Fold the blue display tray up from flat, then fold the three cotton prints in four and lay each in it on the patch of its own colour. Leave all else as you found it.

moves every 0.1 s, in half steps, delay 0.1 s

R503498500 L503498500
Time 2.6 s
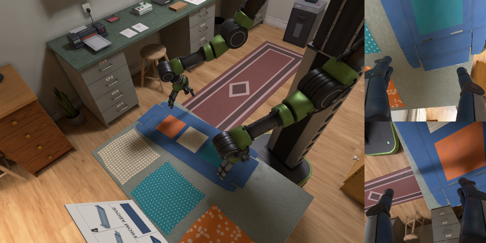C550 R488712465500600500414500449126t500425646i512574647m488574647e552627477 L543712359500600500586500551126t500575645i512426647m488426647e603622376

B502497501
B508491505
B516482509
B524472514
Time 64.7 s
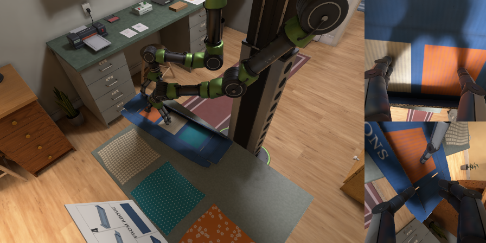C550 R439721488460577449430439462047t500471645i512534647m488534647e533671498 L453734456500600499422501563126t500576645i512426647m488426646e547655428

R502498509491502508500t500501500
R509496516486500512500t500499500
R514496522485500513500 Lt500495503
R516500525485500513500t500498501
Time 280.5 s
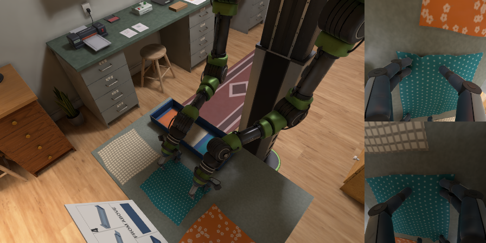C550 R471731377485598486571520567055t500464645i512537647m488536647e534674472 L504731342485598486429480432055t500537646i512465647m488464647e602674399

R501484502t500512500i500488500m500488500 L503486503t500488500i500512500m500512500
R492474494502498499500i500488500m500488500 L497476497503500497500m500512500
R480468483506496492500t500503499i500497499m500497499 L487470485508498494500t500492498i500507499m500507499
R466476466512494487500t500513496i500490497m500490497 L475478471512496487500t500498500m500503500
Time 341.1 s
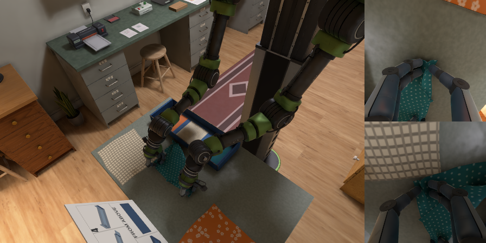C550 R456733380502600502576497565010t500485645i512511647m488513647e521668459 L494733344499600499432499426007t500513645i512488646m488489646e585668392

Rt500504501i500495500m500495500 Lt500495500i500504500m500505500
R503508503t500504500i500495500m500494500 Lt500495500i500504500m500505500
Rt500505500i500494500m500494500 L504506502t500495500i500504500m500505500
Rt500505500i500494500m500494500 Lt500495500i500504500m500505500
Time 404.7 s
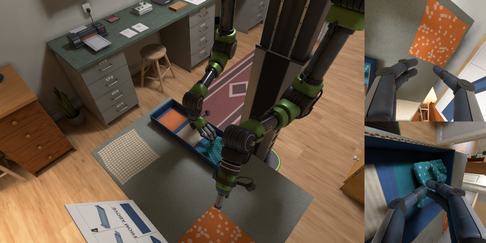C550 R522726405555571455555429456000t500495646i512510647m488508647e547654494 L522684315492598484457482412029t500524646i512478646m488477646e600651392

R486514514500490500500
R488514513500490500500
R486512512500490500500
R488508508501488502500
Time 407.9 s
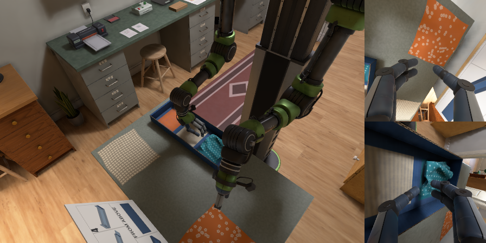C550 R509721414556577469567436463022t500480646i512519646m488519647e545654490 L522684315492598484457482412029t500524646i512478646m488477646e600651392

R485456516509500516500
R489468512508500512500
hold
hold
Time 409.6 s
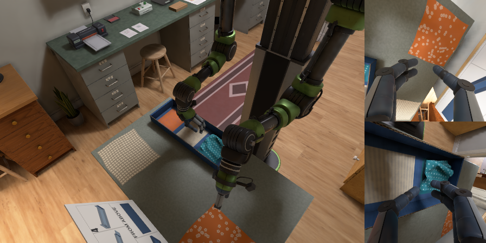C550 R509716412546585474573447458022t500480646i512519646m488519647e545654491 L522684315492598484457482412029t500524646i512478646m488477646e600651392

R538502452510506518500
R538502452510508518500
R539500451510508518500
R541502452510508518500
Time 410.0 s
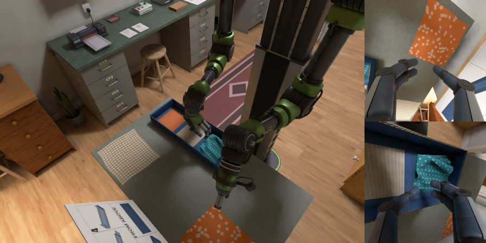C550 R515716404537590478577457452022t500480646i512519646m488519647e543654487 L522684315492598484457482412029t500524646i512478646m488477646e600651392

R539502451510506518500
R538504452510506518500
R535514457511506519500
R533524464514506522500
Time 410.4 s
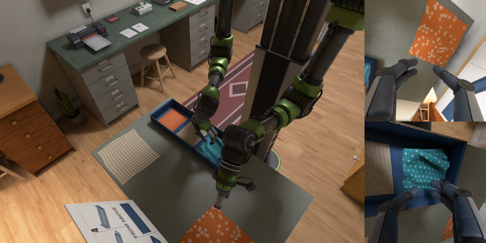C550 R520718397526595482579468447022t500480646i512519646m488519647e541654481 L522684315492598484457482412029t500524646i512478646m488477646e600651392

R531536471515506524500
R530542474518504524500
R529546475518504524500
R529544478517504523500
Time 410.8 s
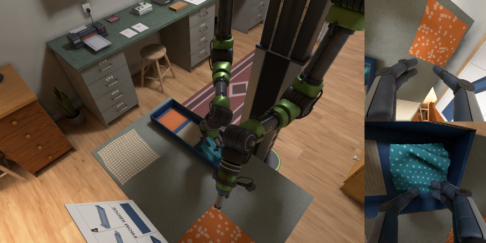C550 R525724392513599491580484442022t500480646i512519646m488519647e541653472 L522684315492598484457482412029t500524646i512478646m488477646e600651392

R526532491511502517500
R526518506
R524508519
R524504525
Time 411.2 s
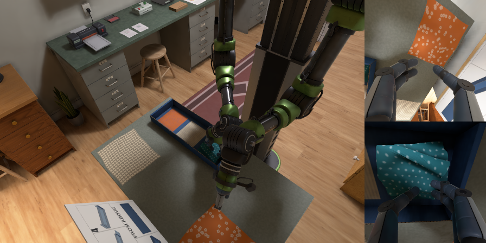C550 R529728391506600496580493441022t500480646i512519646m488519647e542652468 L522684315492598484457482412029t500524646i512478646m488477646e600651392

R523502527
R523504527
R524502525
R524502525
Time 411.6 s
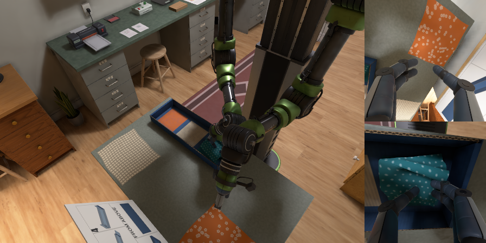C550 R532729395506600496580493441022t500480646i512519646m488519647e542653472 L522684315492598484457482412029t500524646i512478646m488477646e600651392

R525502526
R523502527
R525502526
R522502526
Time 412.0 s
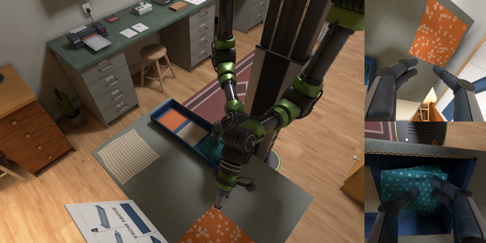C550 R536729399506600496580493441022t500480646i512519646m488519647e543653475 L522684315492598484457482412029t500524646i512478646m488477646e600651392

R516502518
hold
hold
R503500503
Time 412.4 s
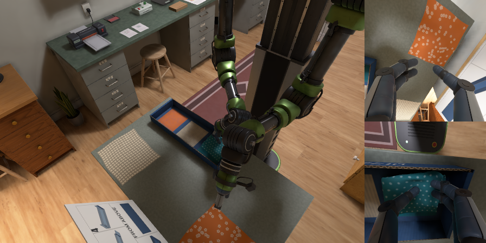C550 R538730401506600496580493441022t500480646i512519646m488519647e543654477 L522684315492598484457482412029t500524646i512478646m488477646e600651392

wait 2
R501502502
R501510502
R501514502
R501512502
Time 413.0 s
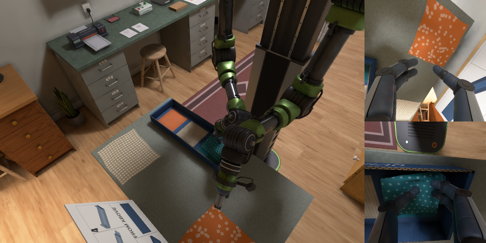C550 R538731401506600496580493441022t500480646i512519646m488519647e543654477 L522684315492598484457482412029t500524646i512478646m488477646e600651392

R501508502
R501506502
hold
R500502503
hold
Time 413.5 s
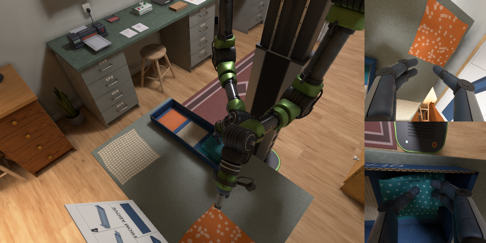C550 R538732401506600496580493441022t500480645i512519646m488519646e543654477 L522684315492598484457482412029t500524646i512478646m488477646e600651392

hold
R500502500
R496504498
R495502497
R492502496
R490502495i500501501
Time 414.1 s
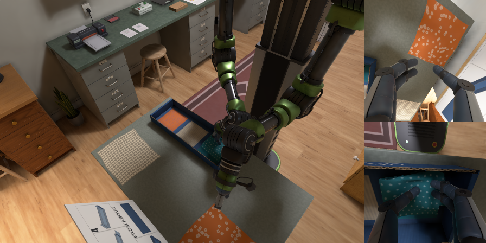C550 R537732401506600496580493441021t500481645i512519646m488519646e543654476 L522684315492598484457482412029t500524646i512478646m488477646e600651392

R489502493
R489502493m500500501
R489502493t500498500
Rt500498501
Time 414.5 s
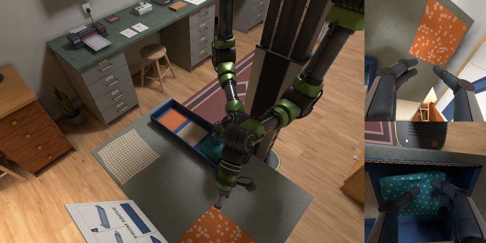C550 R536732400506600496580493441022t500481645i512519647m488519647e543653475 L522684315492598484457482412029t500524646i512478646m488477646e600651392

R493502498
Rt500498501
hold
hold
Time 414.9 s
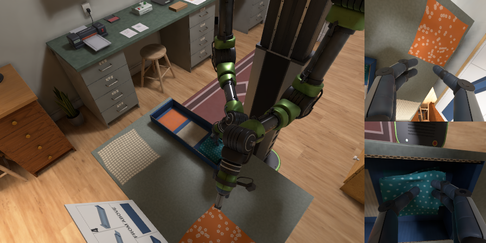C550 R535732399506600496580493441022t500480645i512519647m488519647e543653475 L522684315492598484457482412029t500524646i512478646m488477646e600651392

Ri500500499m500500499
R500496503t500494500i500503499m500503499
R498476501500498500500t500493500i500505499m500504499
R494456502499494498500t500492500i500504500m500505500
R484444500497482497500t500497500m500503500
R473444502495470494500t500501500m500501500
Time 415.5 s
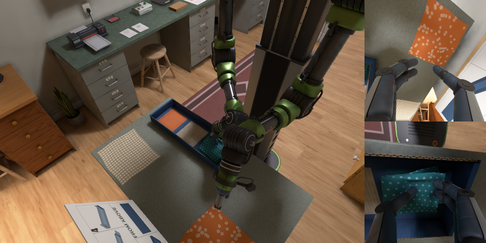C550 R534728399506600496581492442033t500473645i512523646m488523646e543654477 L522684315492598484457482412029t500524646i512478646m488477646e600651392

R466446503496462493500t500503500
R459450504496458493500m500499500
R454454505496456495500
R451460507497454497500
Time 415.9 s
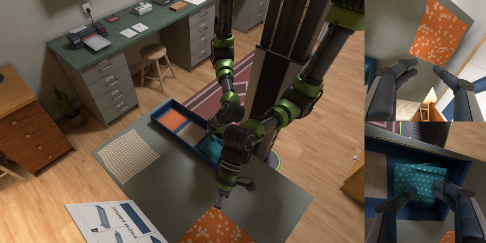C550 R529719399512599495591488460031t500476645i512523646m488523646e542654481 L522684315492598484457482412029t500524646i512478646m488477646e600651392

R448462510499454498500
R447464511500454500500
R448466513498454501500
R447466511498454501500
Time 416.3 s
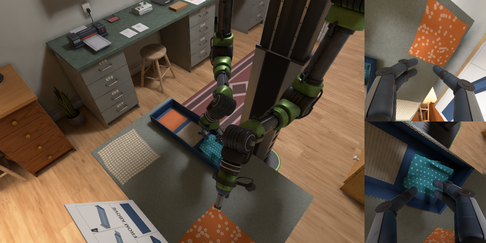C550 R521713401514599498598486485030t500476645i512523646m488523646e542654485 L522684315492598484457482412029t500524646i512478646m488477646e600651392

R447464511498454501500
R449466511500456503500
R464476510500468503500
R481486506
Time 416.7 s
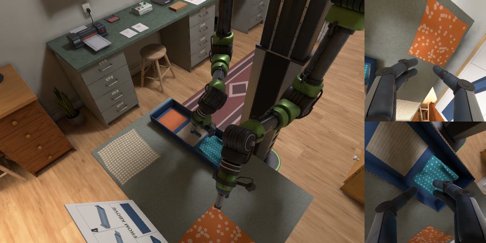C550 R512708402514599501599486510030t500476645i512523646m488523646e542654488 L522684315492598484457482412029t500524646i512478646m488477646e600651392

hold
hold
hold
hold
R472494479500492500500 L484506503502504499500
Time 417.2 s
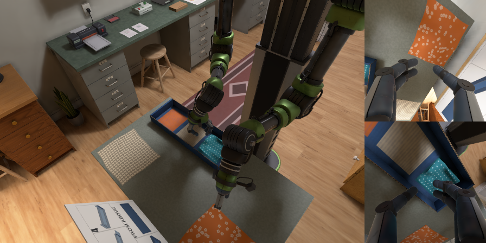C550 R511707403513599502598487515030t500476645i512523646m488523646e542654488 L522684315492598484457482412029t500524646i512478646m488477646e600651392

R444490456498484501500 L468512506505508496500
R420486437498478504500 L456518506506512495500
R412486430498474504500 L449520504506514495500
R408486429497474505500 L449520504506514495500
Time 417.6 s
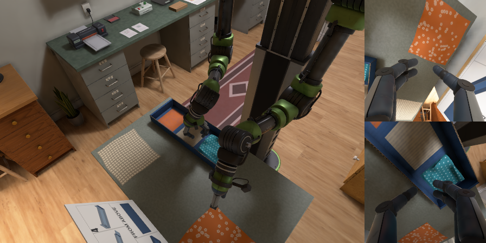C550 R502706396512599503597488523030t500476645i512523646m488523646e539654479 L517686316494599487453485413029t500524646i512478646m488477646e596649390

R409484430497472505500 L448518507506514498500
R409484430497474505500 L451518507506514498500
R409482430497472505500 L451518507506514498500
R409482430497474505500 L450518506507514496500
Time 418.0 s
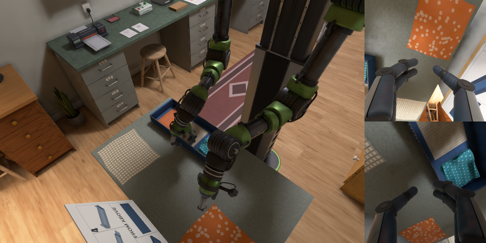C550 R488704384510599503592490537030t500476645i512523646m488523646e533652467 L509690316495599490446489417029t500524646i512478646m488477646e590647386

R409484430497474505500 L448520507506514495500
R406484430497474505500 L448520507506514495500
R408484429497472505500 L448520507506514495500
R409482430497472505500 L450518506507514496500
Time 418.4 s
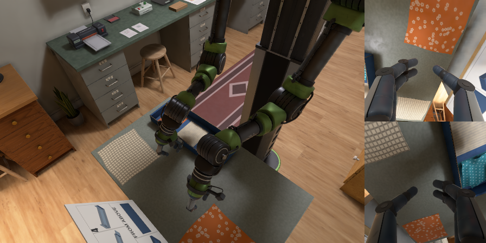C550 R472701373507600503586492550030t500476645i512523646m488523646e524647455 L500693317497600495439494421029t500524646i512478646m488477646e583644383

R409482430497474505500 L450518506506514498500
R409482430497474505500 L451518507506514498500
R413484435497476505500 L453518506506514498500
R437486454495482504500 L465512506
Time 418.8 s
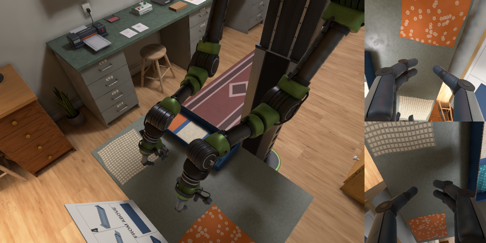C550 R458699361504600503578495563030t500476645i512523646m488523646e514638443 L492697318499600498433498426029t500524646i512478646m488477646e576639379

R466492476497490503500
hold
R500496500
hold
